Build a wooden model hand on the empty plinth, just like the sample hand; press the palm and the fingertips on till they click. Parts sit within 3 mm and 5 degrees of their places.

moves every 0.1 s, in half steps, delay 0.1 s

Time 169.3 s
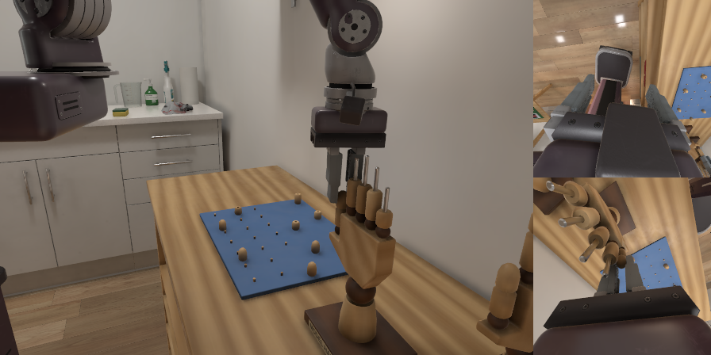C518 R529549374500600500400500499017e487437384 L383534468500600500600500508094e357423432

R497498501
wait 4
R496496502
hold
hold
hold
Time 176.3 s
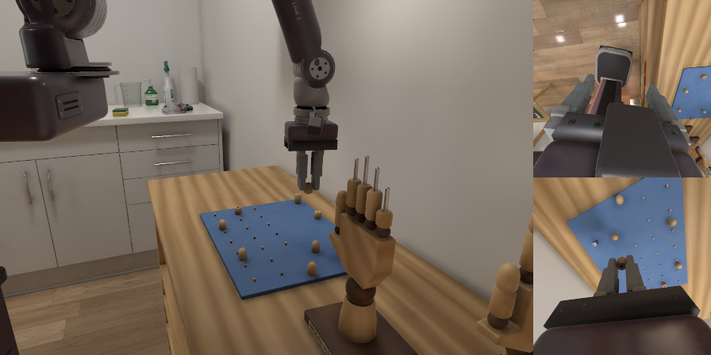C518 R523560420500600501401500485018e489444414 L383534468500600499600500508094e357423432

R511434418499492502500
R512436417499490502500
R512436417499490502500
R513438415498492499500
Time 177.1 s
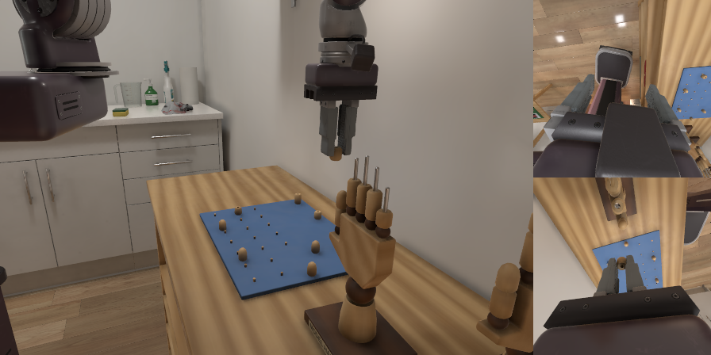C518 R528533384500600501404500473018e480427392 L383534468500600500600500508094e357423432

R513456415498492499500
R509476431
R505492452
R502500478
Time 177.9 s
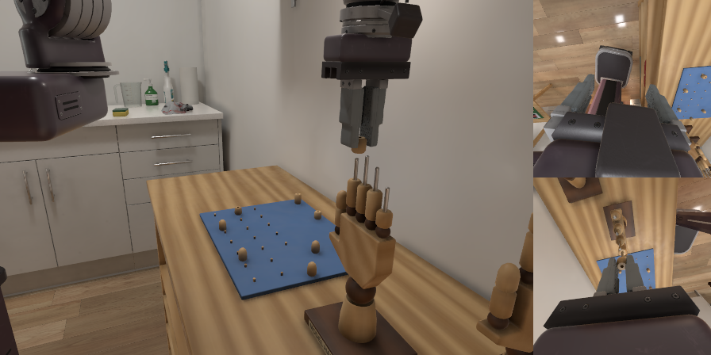C518 R531526365500600500405500469018e479426382 L383534468500600500600500508094e357423432

hold
R497498501
R498498503
hold
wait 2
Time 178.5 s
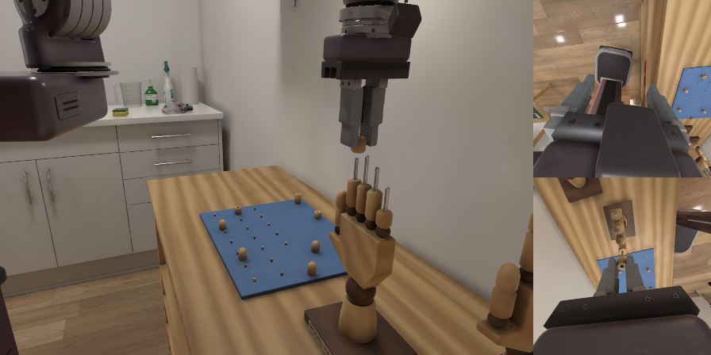C518 R531526366500600500405500469018e479426382 L383534468500600500600500508094e357423432

R496500500
R497506498
R497508498
R497508501
R497504501
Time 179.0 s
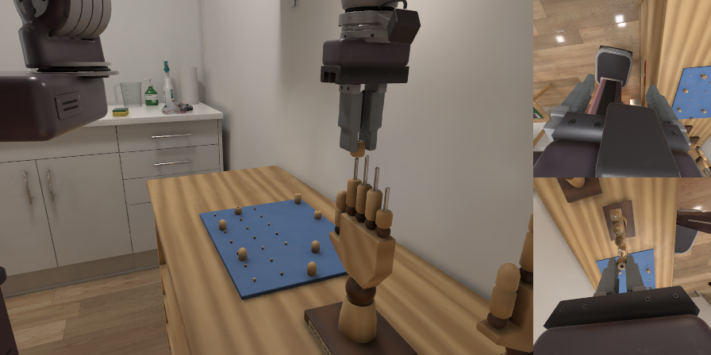C518 R531528366500600500405500469018e479427382 L383534468500600500600500508094e357423432

R497502501
R497502501
hold
R498500499
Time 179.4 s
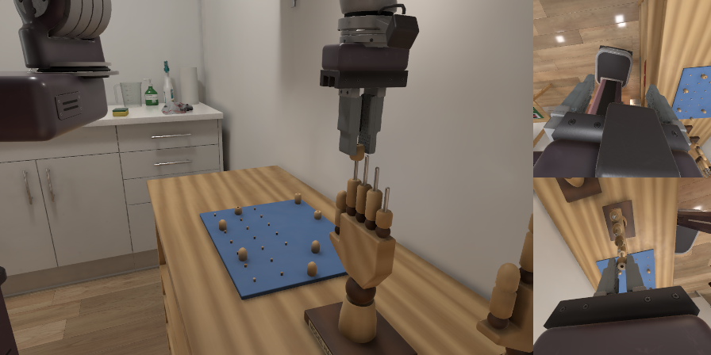C518 R531529366500600500405500469018e479428382 L383534468500600500600500508094e357423432

hold
R499500497
R498500499
R497500501
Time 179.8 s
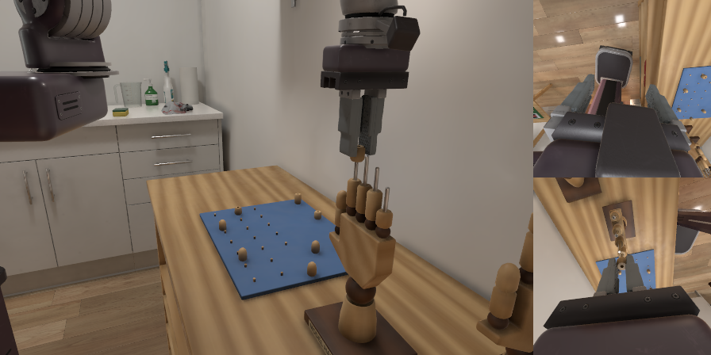C518 R531529365500600500405500469018e480428381 L383534468500600500600500508094e357423432

R496500502
hold
R497500501
R498502499
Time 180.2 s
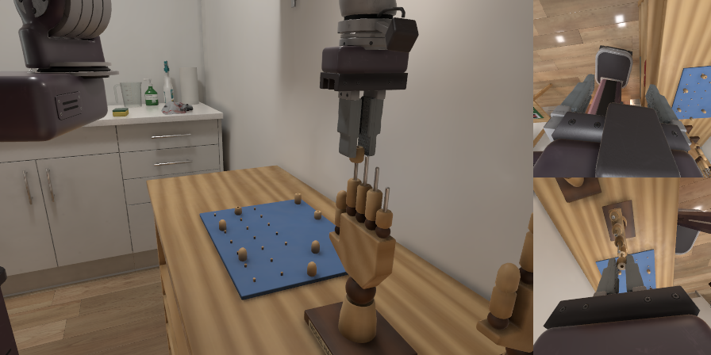C518 R531530366500600500405500469018e480428382 L383534468500600500600500508094e357423432

R498504499
R497504501
hold
hold
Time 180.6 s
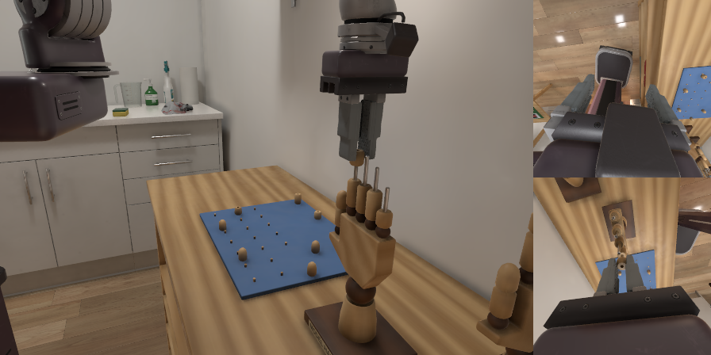C518 R531531366500600500405500469018e480429381 L383534468500600500600500508094e357423432

hold
R497512501
R497526501
R497524501
R497516501500500500515
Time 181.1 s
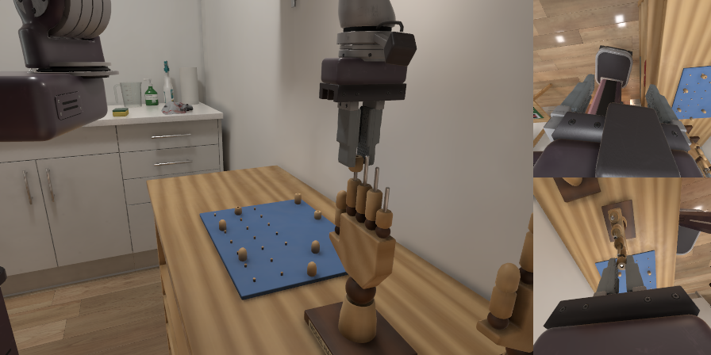C518 R531534366500600500405500469018e481430381 L383534468500600500600500508094e357423432

R497506501500500500509
hold
hold
hold
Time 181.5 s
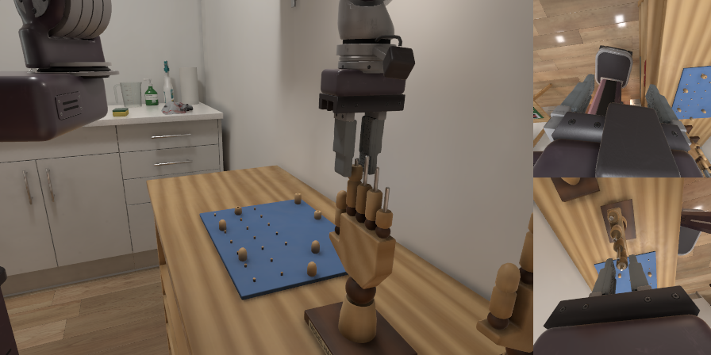C518 R531536366500600500405500469027e482431381 L383534468500600500600500508094e357423432

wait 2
R497480501
R496466502
R494474515
R492492533
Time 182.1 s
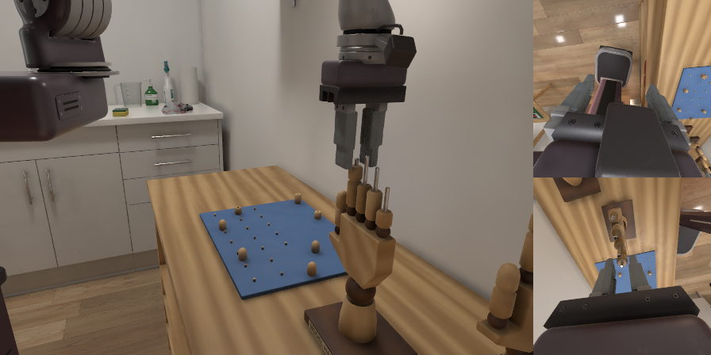C518 R531533366500600500405500469027e481429381 L383534468500600500600500508094e357423432

R492512560
R489528582
R486534594
R487534597
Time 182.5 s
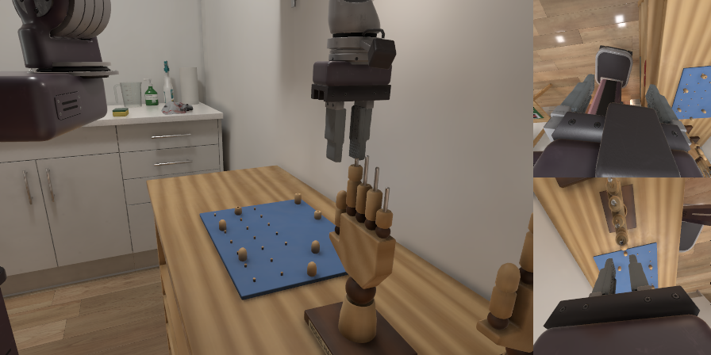C518 R529535378500600500405500469027e481428388 L383534468500600500600500508094e357423432

R489534598
R489536598502500501504
R491536594
R490538596
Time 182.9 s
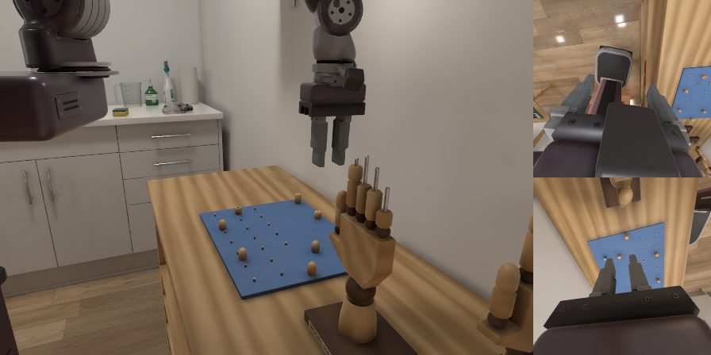C518 R527543399500600500405500469028e484431399 L383534468500600500600500508094e357423432

R492536595
R492536595501500498500
R491538597
R492538595
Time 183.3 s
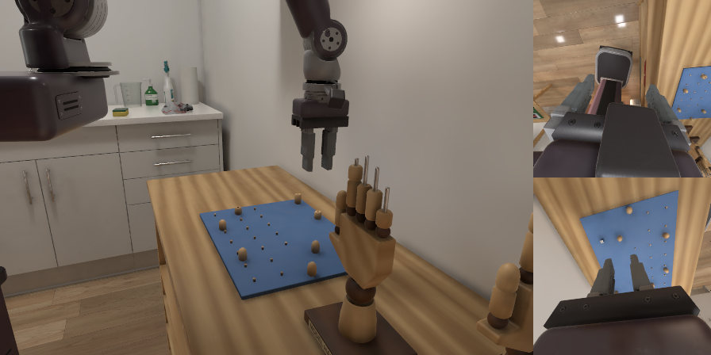C518 R526552420500600500405499469031e486437412 L383534468500600500600500508094e357422432

R495538595
R494538596
R495538595
R497540596
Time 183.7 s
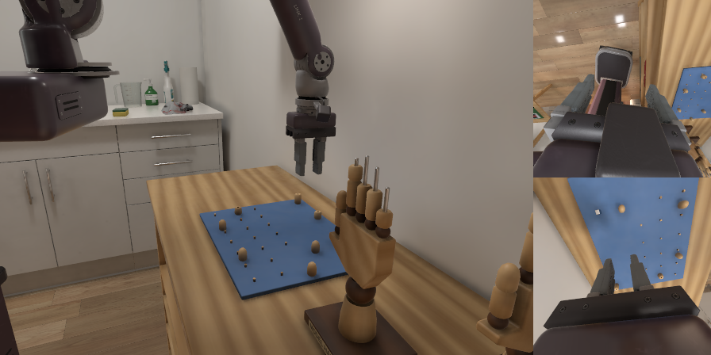C518 R524560442500600500405500469031e487446426 L383534468500600500600500508094e357422432

R498540594
R497542596
R496542593
R496544593
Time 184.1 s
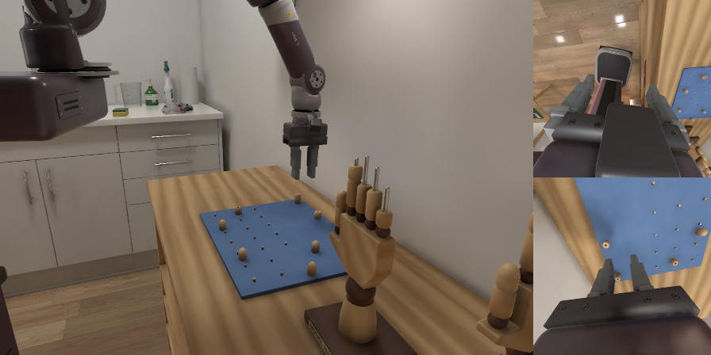C518 R524570463500600500405499469031e486458439 L383534468500600500600500508094e357422432

R498546590
R499548581
R499544560
R500534535
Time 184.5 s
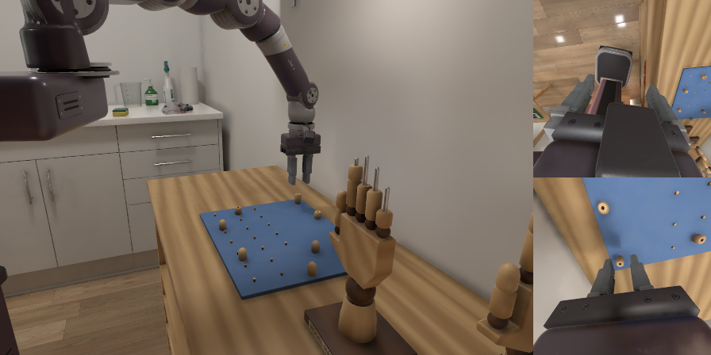C518 R523580482499600500405499469031e484476449 L383534468500600500600500508094e357422432

R500518516
hold
hold
hold
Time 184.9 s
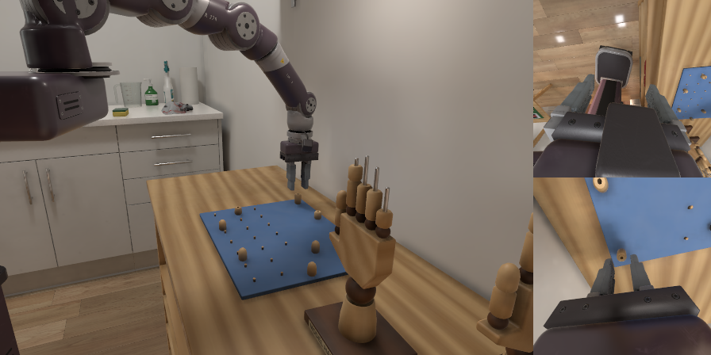C518 R523585487500600500405500469031e483484451 L383534468500600500600500508094e357422432

hold
hold
R500496496
R500496496
hold
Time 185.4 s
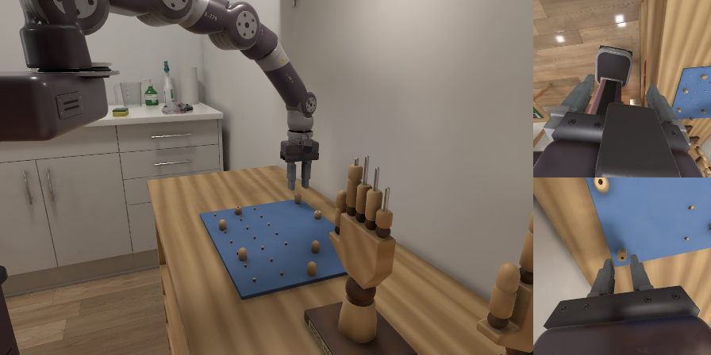C518 R523585487500600501405500469031e483483451 L383534468500600499600500508094e357422432

hold
R497514498
R498532496
R498540496
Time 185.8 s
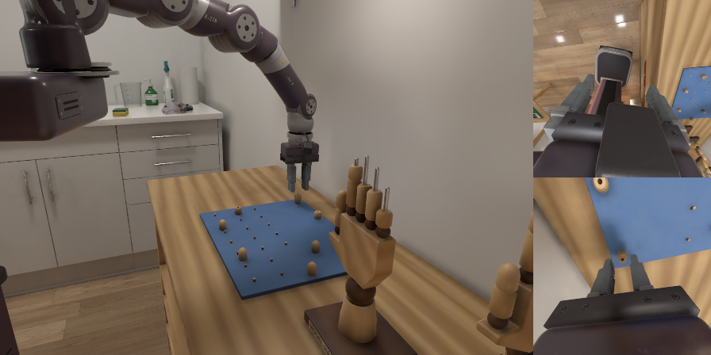C518 R523587487500600501405500469031e483485451 L383534468500600500600500508094e357422432

R499536497500500500500
R497522498
hold
hold
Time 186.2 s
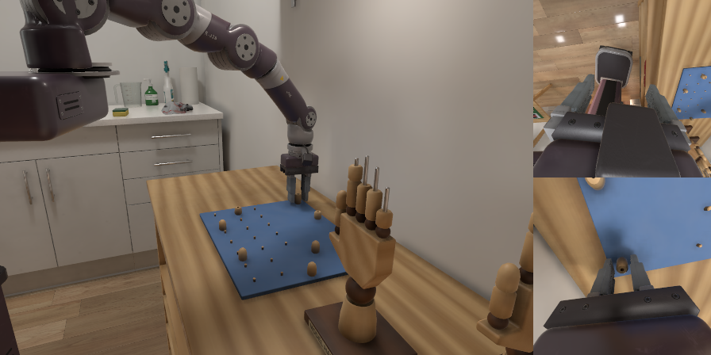C518 R523594487499600500405499469031e482494451 L383534468500600500600500508094e357422432

R499496497500500500470
hold
hold
hold
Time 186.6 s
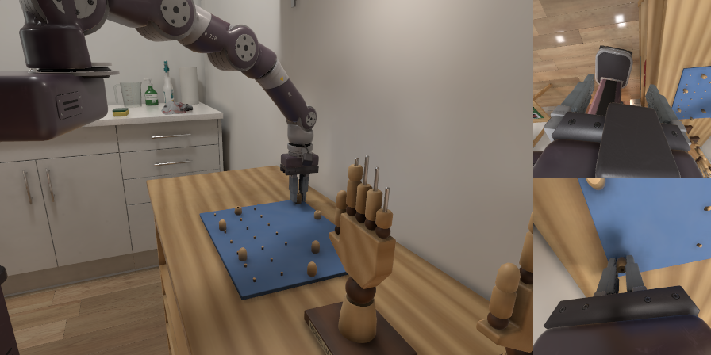C518 R523594487499600500405499469018e482494450 L383534468500600500600500508094e357422432

hold
R497496498
hold
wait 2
R499478497
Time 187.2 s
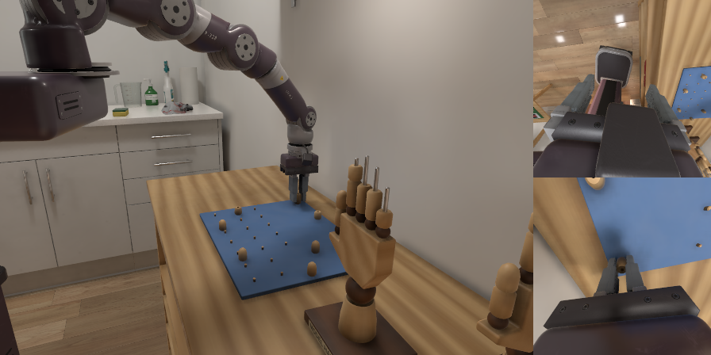C518 R523594487499600500405499469018e482494451 L383534468500600500600500508094e357422432

R500456493
R499434469
R500426442
R502424422
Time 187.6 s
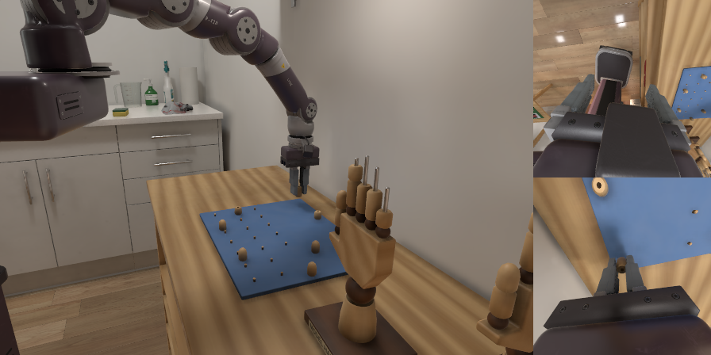C518 R524586484500600501405500469018e484483450 L383534468500600499600500508094e357422432

R503432413
R505436410
R504440407
R504442407
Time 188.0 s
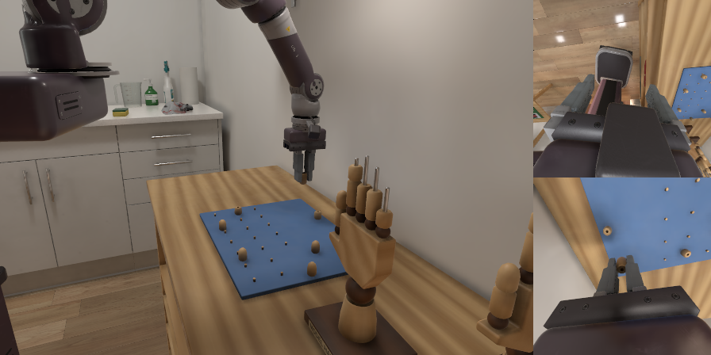C518 R525572467500600501405500469018e486462441 L383534468500600499600500508094e357423432

R505444405
R504446403
R505446401
R505448401
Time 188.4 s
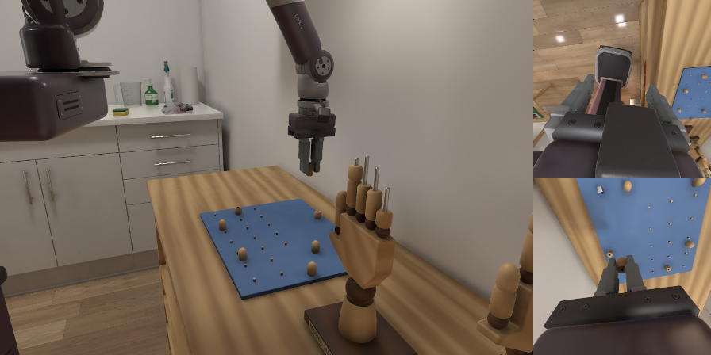C518 R526560447500600501405500469018e487448428 L383534468500600499600500508094e357423432

R504450403
R505450401
R505450401
R505452401
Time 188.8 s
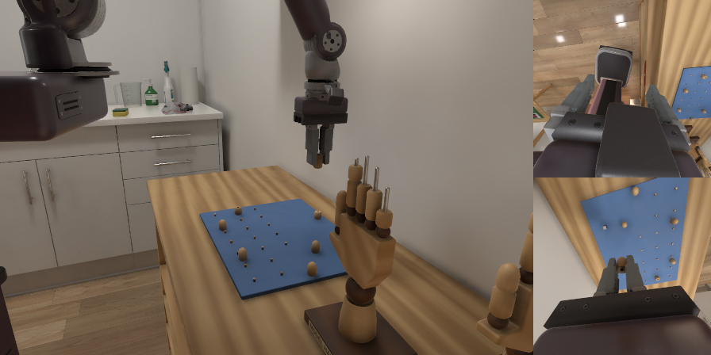C518 R528549426500600501405500469018e486437415 L383534468500600499600500508094e357423432

R505454401500498500500
R506454399
R507454402
R507456402
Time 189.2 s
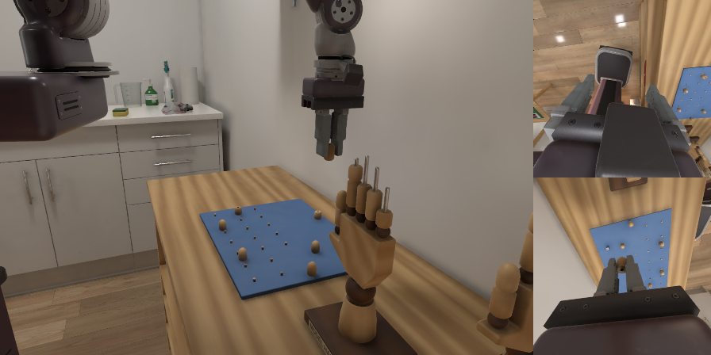C518 R530539404500600501405500468018e483430402 L383534468500600499600500508094e357423432

R506456399
R506458399
R506460399
R505464401
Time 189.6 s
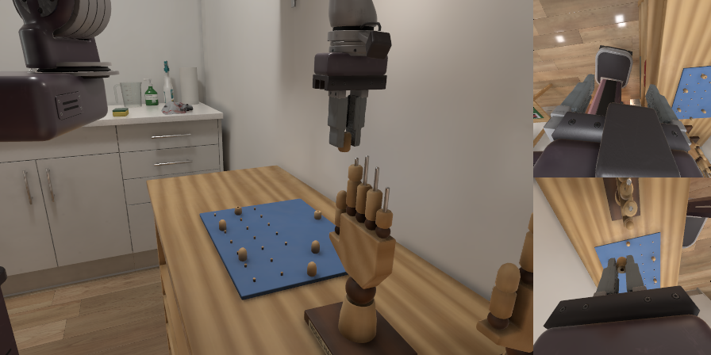C518 R531530383500600501405500468018e480427390 L383534468500600500600500508094e357423432

R506468404
R504482423
R503494448
R500500472
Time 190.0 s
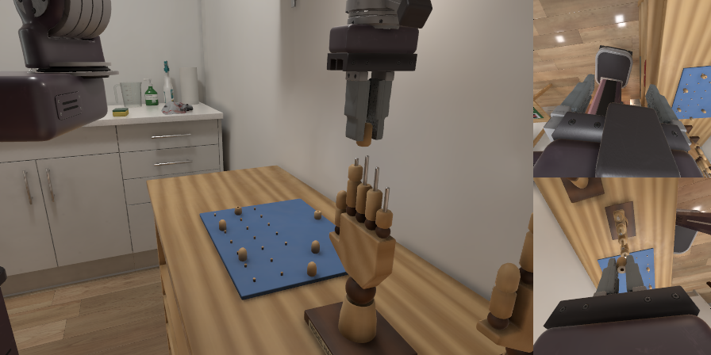C518 R533524364500600501405500468018e478427381 L383534468500600500600500508094e357423432

hold
hold
hold
hold
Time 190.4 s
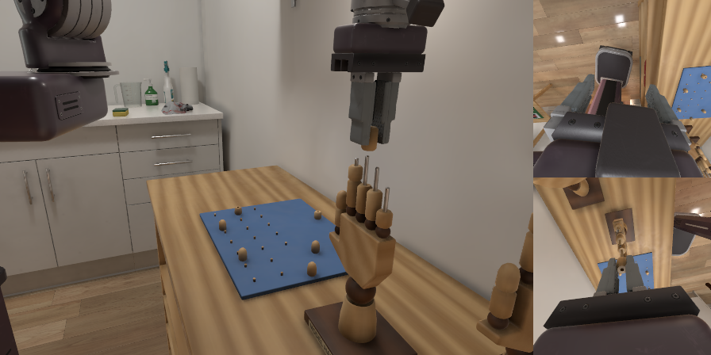C518 R533524360500600500405500468018e479428379 L383534468500600500600500508094e357423432

hold
R497498501
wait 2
R496500502
R496506502
R499508502
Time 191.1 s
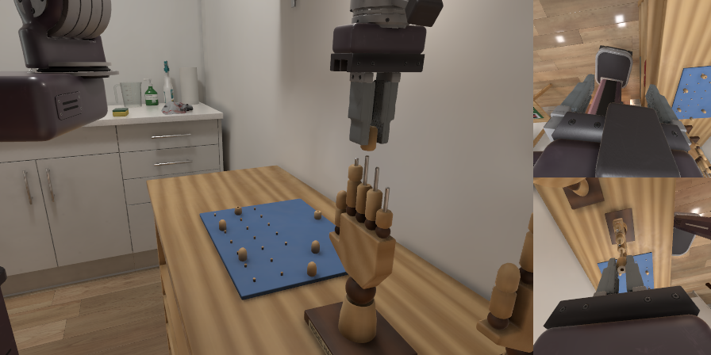C518 R533524360500600500405500468018e479428379 L383534468500600500600500508094e357423432

R499506502
R497504501
R496504502
R496502502
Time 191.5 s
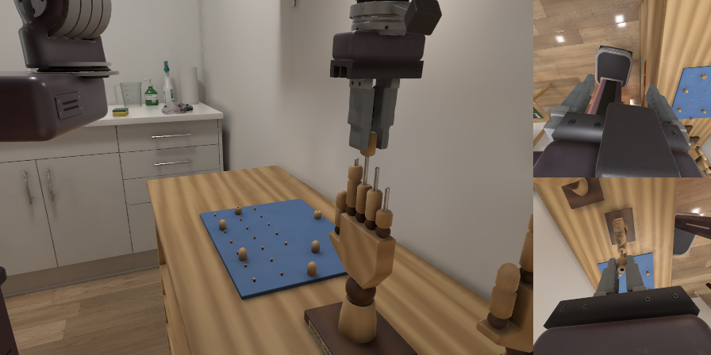C518 R533526360500600500405500468018e479429379 L383534468500600500600500508094e357423432

R497502501
hold
R498504499
hold
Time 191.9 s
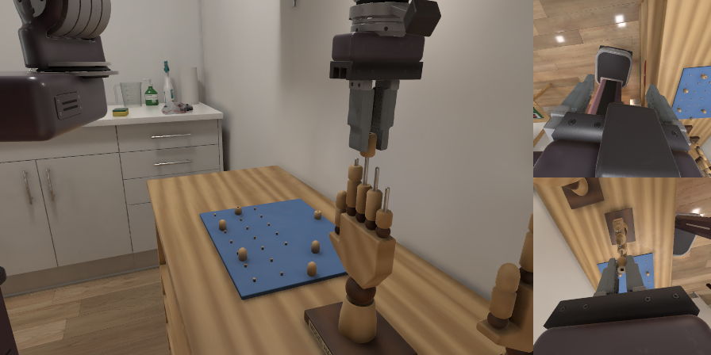C518 R533526360500600500405500468018e479429379 L383534468500600500600500508094e357423432

R497504501
hold
R496498502
R496500502
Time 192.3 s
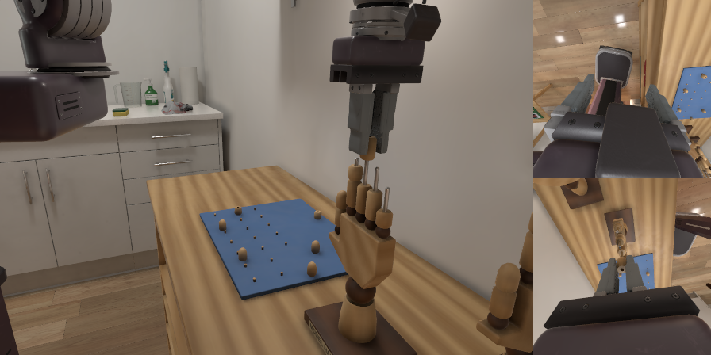C518 R533527360500600500405500468018e480429379 L383534468500600500600500508094e357423432

hold
R497502501
R497504501
R497504501
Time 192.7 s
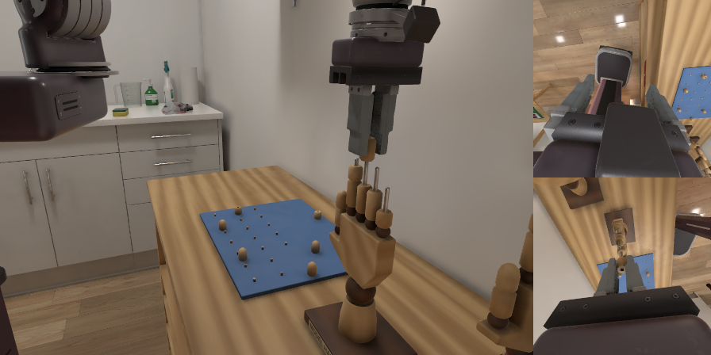C518 R533528360500600500405500468018e480430379 L383534468500600500600500508094e357423432

hold
hold
hold
R497510501
R497522501
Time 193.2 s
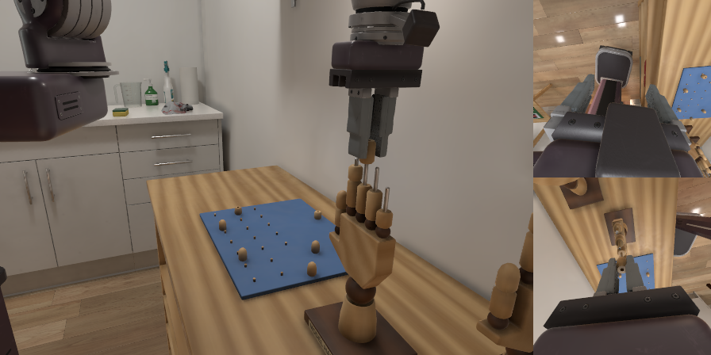C518 R533529360500600500405500468018e480430379 L383534468500600500600500508094e357423432

R497528501
R497528501
R497520501
R497512501500500500515
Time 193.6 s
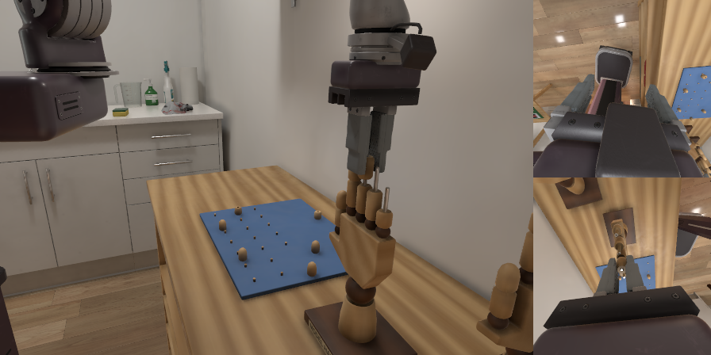C518 R533535360499600500405500468018e482433378 L383534468500600500600500508094e357423432

R497504501500500500509
hold
hold
hold
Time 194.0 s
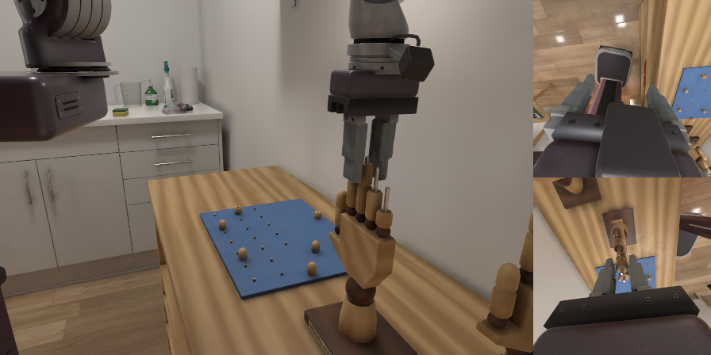C518 R533536360499600500405499468027e483434378 L383534468500600500600500508094e357423432

hold
R497478501
R498458503
R497452510
R494458522
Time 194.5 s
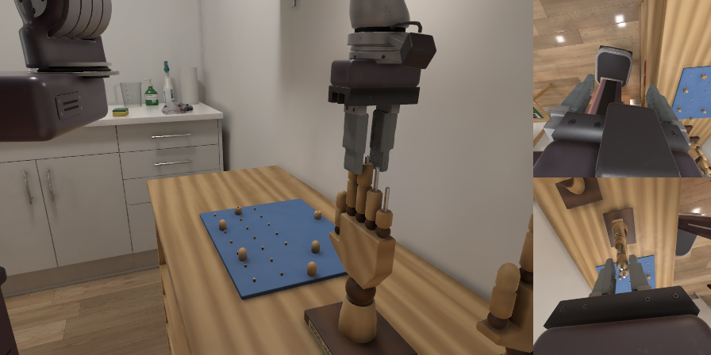C518 R533532360500600500405500468027e481432379 L383534468500600500600500508094e357423432

R494480550
R492506577500500500500
R490522592
R491530597e515498546 Le500500500
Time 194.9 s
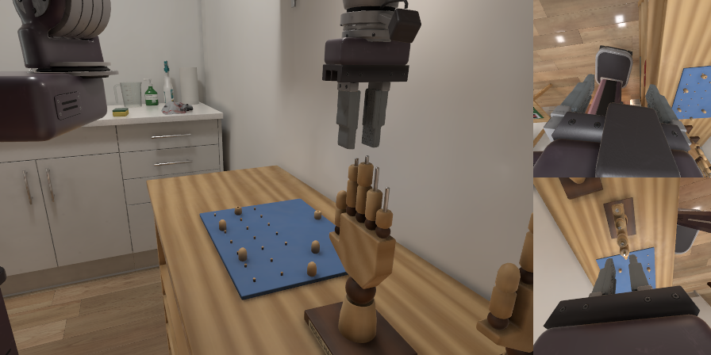C518 R532528370500600500405500468027e479427385 L383534468500600500600500508094e357423432

R493536598
R494540596500500500505
R496542593
R497544591
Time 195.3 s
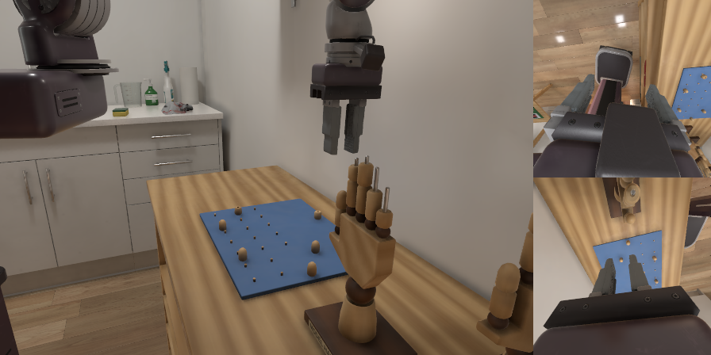C518 R531536392500600499405499468030e483429395 L383534468500600500600500508094e357423432

R499546592
R499548592
R501548589
R503550590
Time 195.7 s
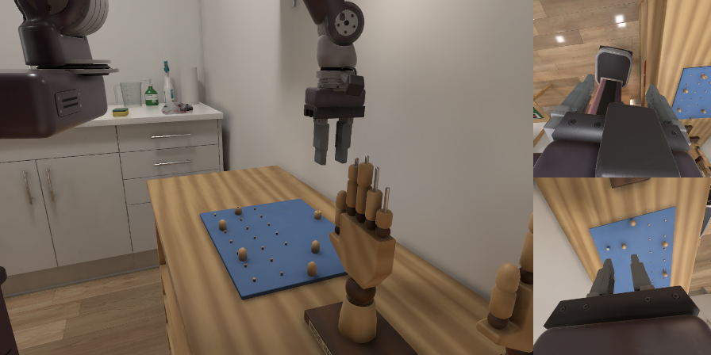C518 R531546412499600499405499468032e487435407 L383534468500600500600500508094e357423432

R504552588
R502552587
R503554585
R506556585
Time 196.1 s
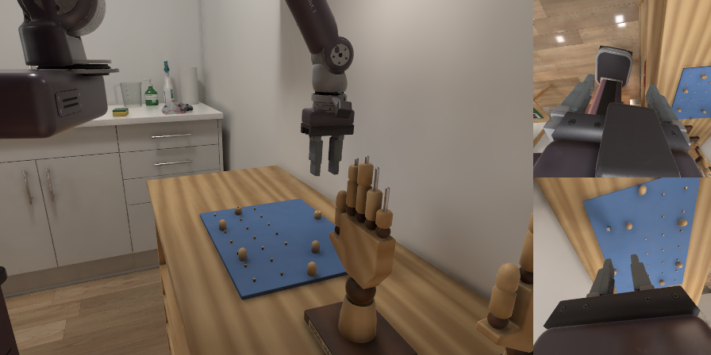C518 R531558432499600499405499468032e490446420 L383534468500600500600500508094e357423432

R507560583
R506562580
R506564576
R505566566
